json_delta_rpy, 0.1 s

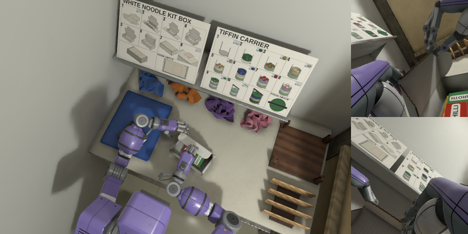R 551 12 991, 85 -3 -53, 53 -2 85, 0, tips 13 35 125, 22 49 125, 4 50 125, -12 54 121. L 609 105 926, 11 -51 -85, -41 76 -51, 87, tips 15 4 125, 21 -99 125, 4 -97 125, -13 -98 122. Base. Camera 157 -100 2332, 35 17 -92, 43 -90 -1

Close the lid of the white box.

{"left": {"position": {"x": -4.0, "y": 4.3, "z": -1.4}, "rotation": {"roll": -0.7, "pitch": -1.8, "yaw": 0.5}, "grip": 0.89}}
